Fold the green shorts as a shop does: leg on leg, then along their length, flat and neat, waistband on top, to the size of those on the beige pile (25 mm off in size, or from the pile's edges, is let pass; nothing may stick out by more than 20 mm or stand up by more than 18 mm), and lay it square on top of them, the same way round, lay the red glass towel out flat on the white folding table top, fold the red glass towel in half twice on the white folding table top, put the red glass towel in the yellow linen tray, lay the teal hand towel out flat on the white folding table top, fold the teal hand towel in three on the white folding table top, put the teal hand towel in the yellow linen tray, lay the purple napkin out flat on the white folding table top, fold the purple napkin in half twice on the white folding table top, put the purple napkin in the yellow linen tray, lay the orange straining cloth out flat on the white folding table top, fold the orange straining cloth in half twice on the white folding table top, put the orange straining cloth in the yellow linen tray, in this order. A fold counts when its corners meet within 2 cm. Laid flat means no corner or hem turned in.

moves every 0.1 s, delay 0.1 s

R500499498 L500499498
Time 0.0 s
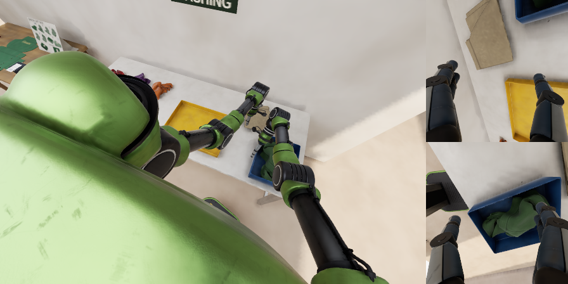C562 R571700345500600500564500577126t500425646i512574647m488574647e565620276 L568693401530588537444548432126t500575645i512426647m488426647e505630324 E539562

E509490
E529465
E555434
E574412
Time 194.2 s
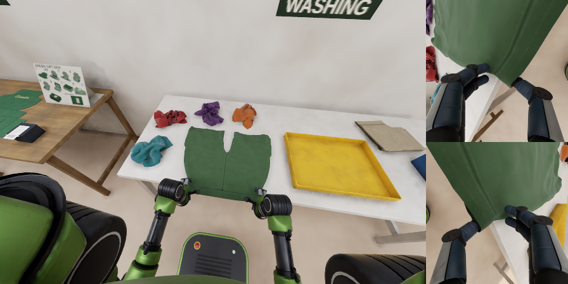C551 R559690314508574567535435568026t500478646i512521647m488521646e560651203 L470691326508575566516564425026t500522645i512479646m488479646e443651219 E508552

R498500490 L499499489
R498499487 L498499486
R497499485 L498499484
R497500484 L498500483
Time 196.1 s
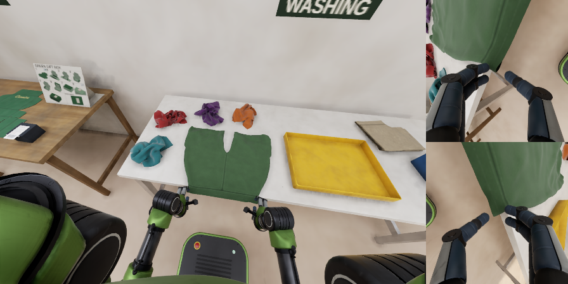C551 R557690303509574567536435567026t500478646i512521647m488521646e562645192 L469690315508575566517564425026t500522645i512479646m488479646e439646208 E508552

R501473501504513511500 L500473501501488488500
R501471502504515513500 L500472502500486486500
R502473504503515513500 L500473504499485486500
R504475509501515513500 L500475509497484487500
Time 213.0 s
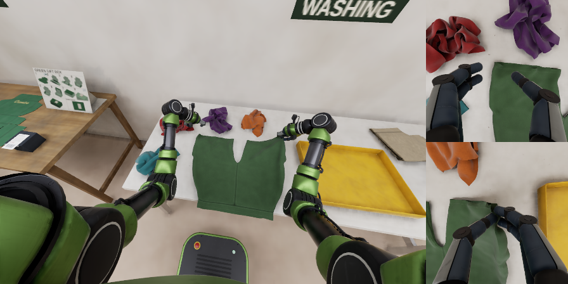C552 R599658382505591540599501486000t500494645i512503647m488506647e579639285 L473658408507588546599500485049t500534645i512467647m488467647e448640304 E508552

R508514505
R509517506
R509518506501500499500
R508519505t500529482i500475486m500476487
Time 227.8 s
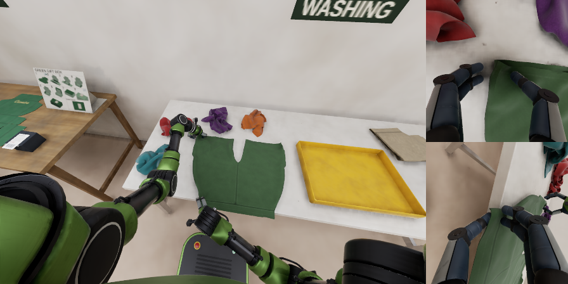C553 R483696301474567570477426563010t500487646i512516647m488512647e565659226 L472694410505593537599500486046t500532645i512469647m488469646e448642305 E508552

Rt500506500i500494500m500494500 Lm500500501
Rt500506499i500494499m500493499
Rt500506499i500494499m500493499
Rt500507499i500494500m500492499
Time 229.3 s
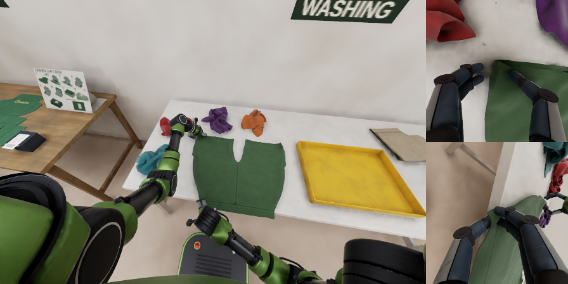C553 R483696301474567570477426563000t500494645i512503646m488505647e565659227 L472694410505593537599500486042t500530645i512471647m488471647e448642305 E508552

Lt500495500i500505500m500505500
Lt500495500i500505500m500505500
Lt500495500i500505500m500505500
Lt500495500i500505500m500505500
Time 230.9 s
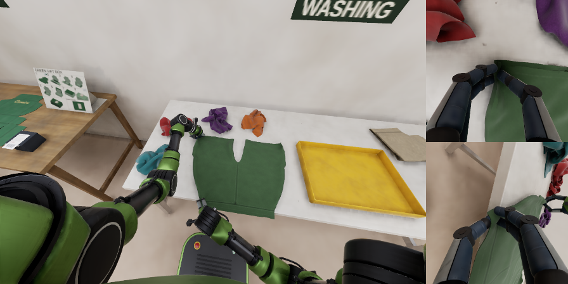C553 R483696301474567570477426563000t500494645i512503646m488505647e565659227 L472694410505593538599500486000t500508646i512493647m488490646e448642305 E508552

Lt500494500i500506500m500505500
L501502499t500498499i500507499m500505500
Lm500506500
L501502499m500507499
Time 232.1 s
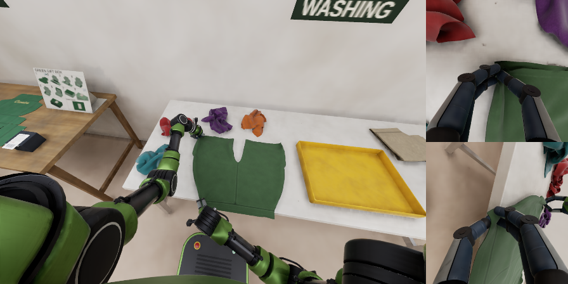C553 R483696301474567570477426563000t500494645i512503646m488505647e565659227 L472694410506593538599500486000t500507646i512497647m488495646e448641305 E508552

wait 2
R500497499499502502500 L500496499
R500493499499504504500 L501490499m500524486
R501488499498507506500 L502481499t500469480i500524485m500522487
R502484499497510508500 L503474499t500475485i500520489m500518491
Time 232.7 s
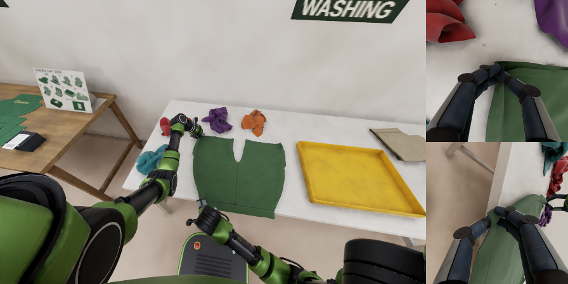C553 R483695301474567570481426564000t500494645i512503646m488505647e565659226 L472693410506593537599500486000t500507646i512497647m488495646e448641305 E508552

R503482498497511510500 L505471498499500501500t500480489i500516492m500513493
R504482498497512510500 L506470498t500483491i500514493m500511494
R504482498497512510500 L507470498500500500500
R505483499496512510500 L508471498
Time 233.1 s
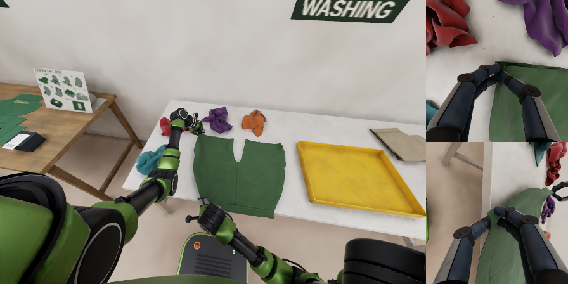C553 R484689300476567571498427568000t500494645i512503646m488505647e566659225 L474683409505593537599500486000t500507646i512497648m488495646e449641305 E508552

R506483499496512511500 L510471498m500512495
R507484498496512511500 L511471498502500500500
R508485498496512510500 L513472498
R508485498496512510500 L514473497503500500500
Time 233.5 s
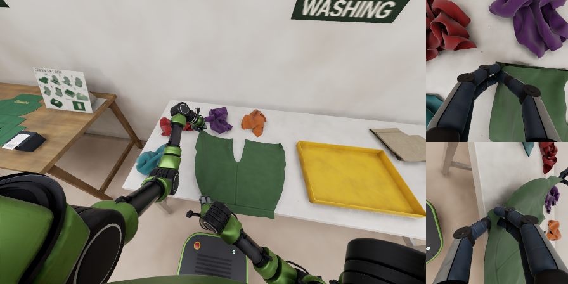C553 R487683300478567571517431571000t500494645i512503646m488505647e567659224 L478673409505592538599500486000t500507646i512497648m488495647e450640306 E508552

R508485498496512510500 L516474497
R509486497496512510500 L517475497503500499500
R510486497496513510500 L518476497
R511487497496513510500 L518477496502500499500
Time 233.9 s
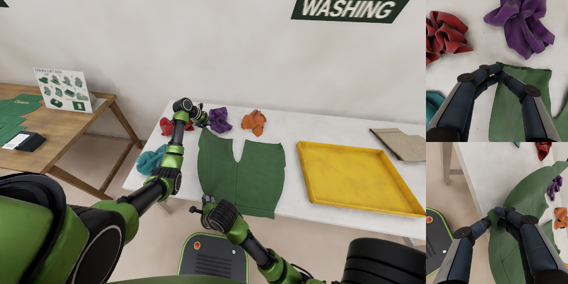C553 R490678300480569570535438570000t500494645i512503646m488505647e569658221 L483664408506591541599500486000t500507646i512497648m488495647e452640306 E508552

R512487497497513510500 L520478496502500500500
R512488497497514510500 L521478496503501500500
R512488497497514511500 L522480496503502500500
R513489497497514511500 L523481495503503499500
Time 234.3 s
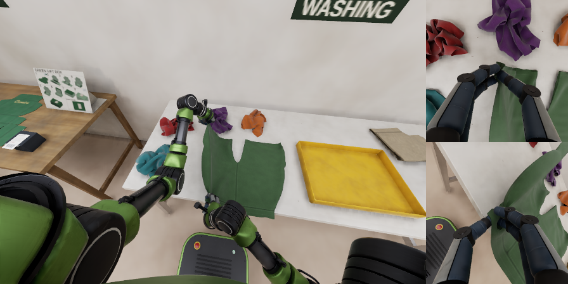C553 R494674299483569570554447565000t500494645i512503646m488505647e572657218 L490657407506590543599500485000t500507646i512497648m488495647e455639307 E508552

R514490497497514510500 L524483495502503499500
R514490497497514510500 L525483495502503499500
R514491497497514510500 L526484496502503500500
R514492496497513509500 L526486496502503500500
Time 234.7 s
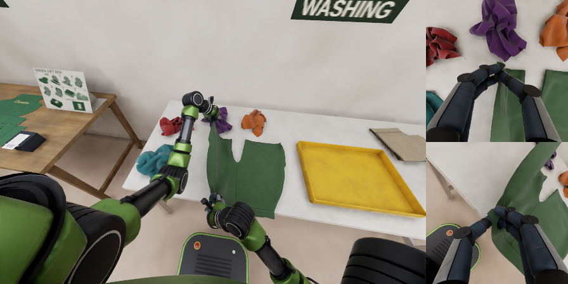C552 R500669303486570570570457557000t500494645i512503646m488505647e576655217 L500650410509589546598500482000t500507646i512497648m488495647e460637311 E508552

R515493496497513509500 L527488495502503499500
R514493497497512509500 L526489495502502499500
R512494498498511508500 L522491496502502499500
R509496498499508506500 L517493497
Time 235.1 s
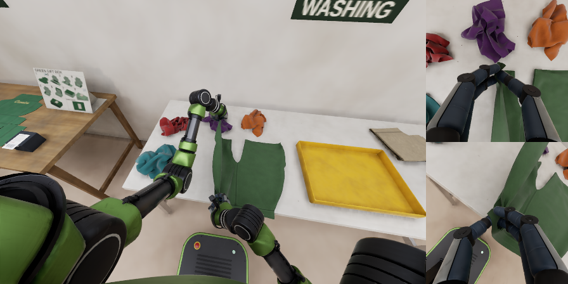C552 R506667302489572569583468546000t500494645i512503645m488505647e579653212 L510646409510588547598500479000t500507646i512497648m488495647e464636312 E508552

R506498498499505503500 L510496498501501500500
hold
R500499498500501500500
hold
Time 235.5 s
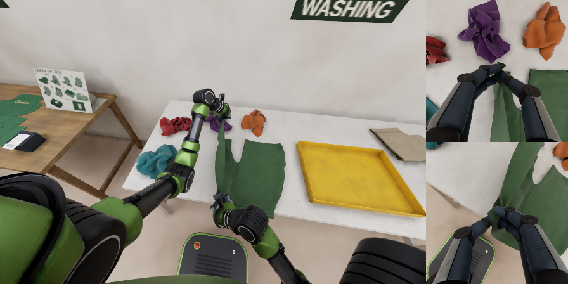C552 R508666302490572569586472542000t500494645i512503645m488505647e580651209 L513645409511587548597500478000t500507646i512497648m488495647e466635312 E508552

hold
hold
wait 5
R499500499 L499499499 B500499500
R497500500 L497499500 B500498500
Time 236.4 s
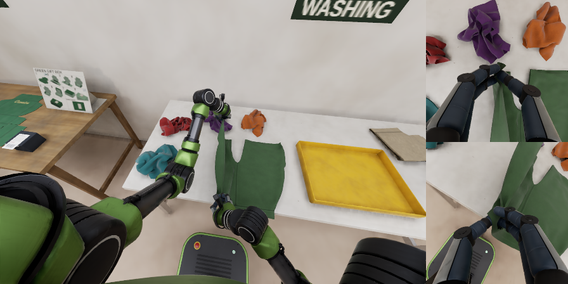C552 R508666302490572569586472542000t500494645i512503645m488505647e581651209 L513645409511587548597500478000t500507646i512497648m488495647e466635312 E508552

R495499500 L495499500 B500496500
R493499500 L494499501 B500494500
R492499500 L492499501 B499493500
R491500501 L490499501 B499491500
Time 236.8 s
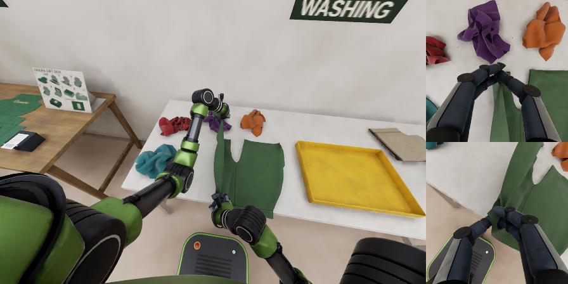C552 R506666302491572569586471542000t500494645i512503645m488505647e580652210 L512645409511587548597500478000t500507646i512497648m488495647e466635312 E508552

R488500501 L488499501 B499490500
R486500501 L486499501 B500489500
R485499502 L485500502 B499488500
R484499503 L483499503 B499486500
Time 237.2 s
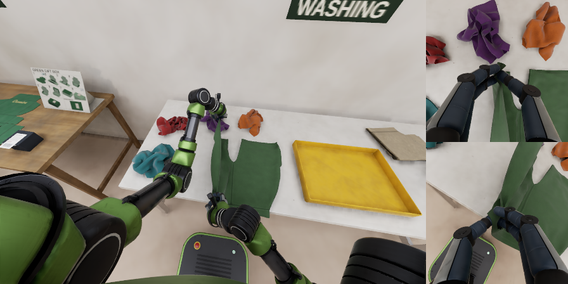C552 R499665300492572569587471540000t500494645i512503645m488505647e574652211 L507643407512587548597500476000t500507646i512497648m488495647e461634311 E508552

R483499502 L483499503 B499485500
R482499502 L483498502 B499485500
R481499502 L481499503 B499484500
R480499503 L480499503 B499484500
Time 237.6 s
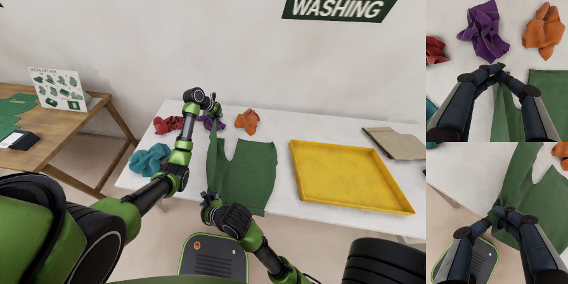C552 R496666302490572569586471542000t500494645i512503645m488505647e576656218 L502645409511587548598500478000t500507646i512497648m488495647e461636311 E508552

R479500503 L480499503 B499484500
R480500503 L480499503 B499484500
R480499502 L479499503 B499483500
R480499502 L480499503 B499483500
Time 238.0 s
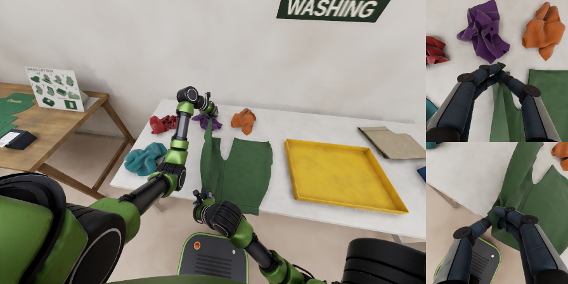C553 R488667304491572569587471541000t500494645i512503645m488505647e570658223 L494646411511587548597500477000t500507646i512497648m488495647e457636312 E508552

R481499502 L481499503 B499484500
R481499502 L482498503 B499485500
R482500502 L482499503 B499486500
R483499502 L483499502 B499487500
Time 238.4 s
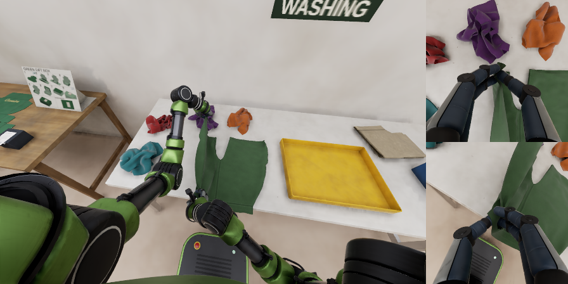C552 R484666305491572569587471541000t500494645i512503645m488505647e567658228 L490645412511587548597500477000t500507646i512497648m488495647e456635313 E508552

R485500502 L484499502 B500487500
R486499502 L485499502 B500488500
R488499502 L488499502 B499490500
R489499501 L490499501 B499492500
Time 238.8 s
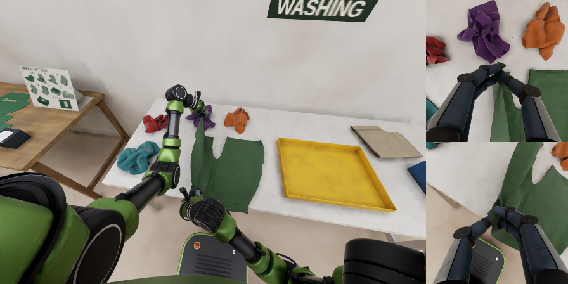C552 R476669307491572569586471541000t500494645i512503645m488505647e560662233 L481648414511587548597500477000t500507646i512497648m488495647e451638314 E508552

R490499500 L490499500 B500493500
R492500500 L492499500 B500494500
R495500500 L495500501 B500496500
R497499499 L497499500
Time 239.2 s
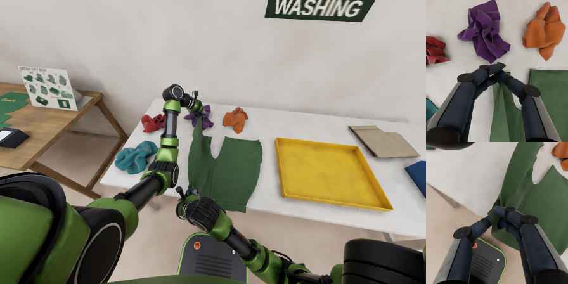C552 R475665308491572569587471541000t500494645i512503645m488505647e560658234 L481644415511587548597500477000t500507646i512497648m488495647e452634315 E508552

R498499499 B500499500
hold
hold
hold
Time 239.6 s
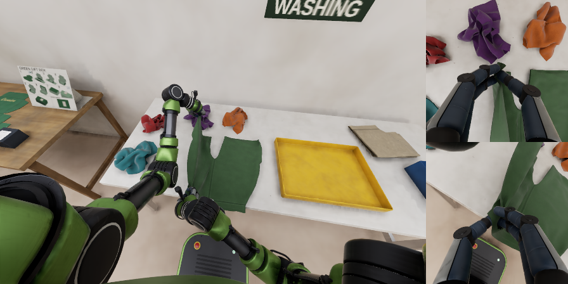C552 R471665306490572569586471542000t500494645i512503645m488505647e558658233 L477644413511587548598500478000t500507646i512497648m488495647e450634313 E508552

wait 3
R504498498500502501500 L503494498
R508496497500504502500 L506489497501500500500
R514494496500506503500 L511483496
R519493495500508504500 L515479494502500500500
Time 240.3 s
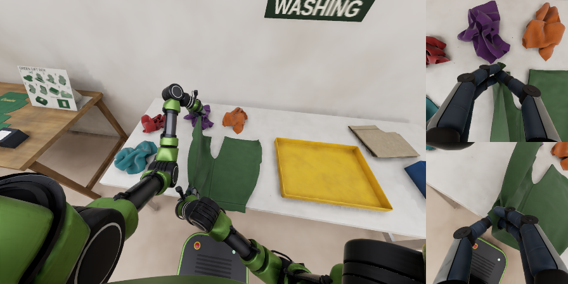C552 R473664306491572569587472540000t500494645i512503645m488505647e558658233 L478642413511587548598500478000t500507646i512497648m488495647e450633313 E508552

R521492495500510505500 L519476494
R522493495499511506500 L520476494502500499500
R523494495499511506500 L523479494502500499500
R523495495500511507500 L525483494502501499500
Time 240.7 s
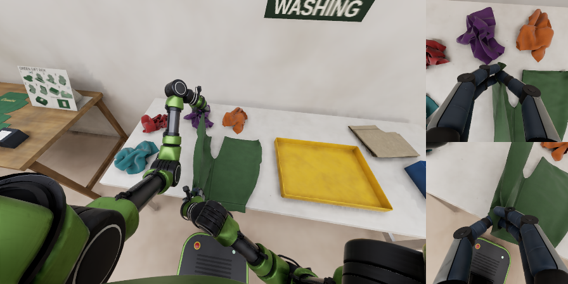C552 R479662305494572570592477531000t500494645i512503645m488505647e563657230 L483635411511586550598500478000t500507646i512497648m488495647e453632314 E508552

R523497495500511506500 L527488494502502500500
R522498496501511505500 L529490495503503501500
R521500496501510503500 L529493495503503501500
R520501495501510503500 L530494495502504501500
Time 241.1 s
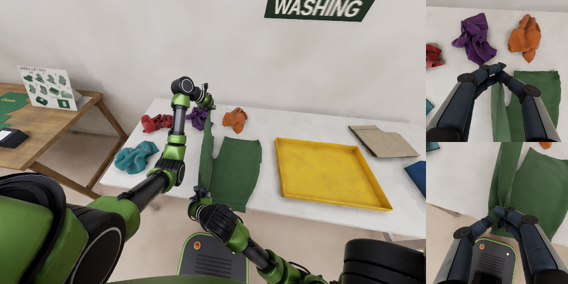C552 R487661304498572570597485518000t500494645i512503645m488505647e570656225 L492630410512585552597501476000t500507646i512497648m488495647e457631314 E508552

R518500495501509503500 L530496495502504501500
R517500496501509503500 L530496495502504501500
R517500496501508503500 L530496495502504501500
R516501496501508503500 L529496495502504501500
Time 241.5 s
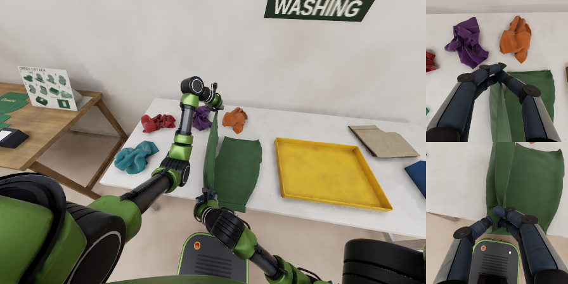C552 R494661303504571571599488507000t500494645i512503645m488505647e576655222 L503629408513584553596503472000t500507646i512497648m488495647e462631314 E508552

R516501496501509503500 L530497494502504500500
R516501496502509503500 L529499494502503500500
R516501496501508503500 L529500494502503501500
R516501496501507504500 L529500495502503501500
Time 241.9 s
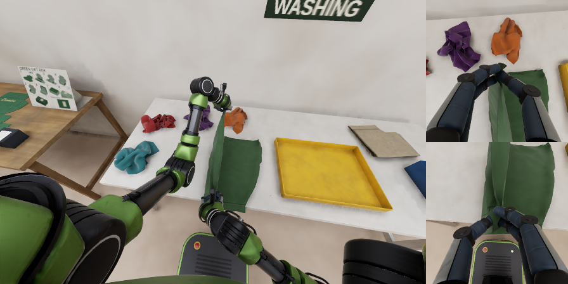C552 R500662302508570571600492496000t500494645i512503645m488505647e581653219 L513628407515582555595504468000t500507646i512497648m488495647e466630314 E508552

R516503496500506504500 L529501495502503501500
R516504496500506504500 L529504495502503501500
R516505497500506504500 L528507495502503501500
R516505497500505504500 L528509495502503500500
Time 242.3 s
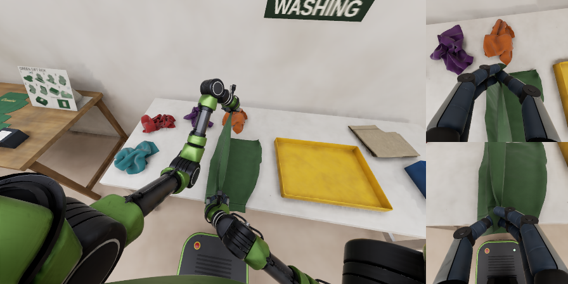C552 R506663301510570570599497489000t500494645i512503645m488505647e586650215 L524629405516582556593506464000t500507646i512497647m488495647e471629313 E508552

R515506496500505504500 L527510496502503500500
R515507496500505504500 L526511496502503500500
R514507496500505504500 L525513496502502501500
R514507497500505504500 L525514496502502501500
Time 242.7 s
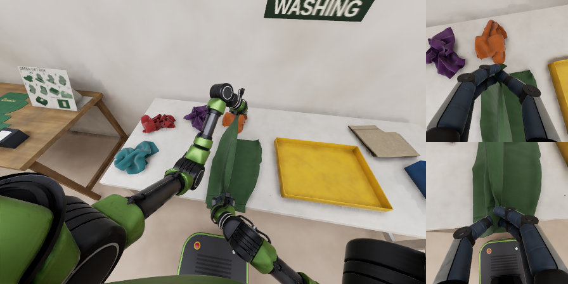C552 R511665300511571570598502482000t500494645i512503645m488505647e591647210 L533633404517581557592508461000t500507646i512497647m488495647e475629311 E508552

R513508497500505504500 L524515496502502501500
R513509497500505504500 L524515495502503500500
R512509497500505504500 L523516495502503500500
R512509497499505504500 L523516495502503501500
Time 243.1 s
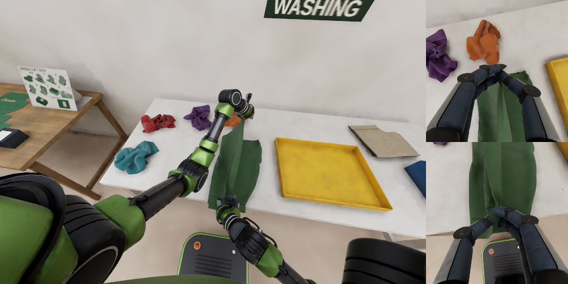C552 R517668300512572569597506476000t500494645i512503645m488505648e594644205 L542638403518580558591510459000t500507646i512497647m488495647e479629310 E508552

R512508497498505504500 L523517496502504501500
R512508497498504504500 L523518496502505502500
R511508497497504505500 L522520496502505502500
R511509497497504505500 L520521496502505503500
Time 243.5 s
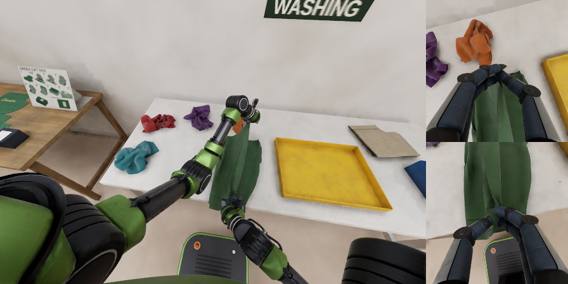C552 R521671299512573567595511471000t500494645i512503645m488505648e595641200 L551645402519579559589512455000t500507646i512497647m488495647e482628308 E508552

R510509498497504505500 L519521496502505503500
R510509498497503504500 L518522497502505502500
R509508498497503504500 L518523497502505502500
R510508498497503504500 L517523497503505502500
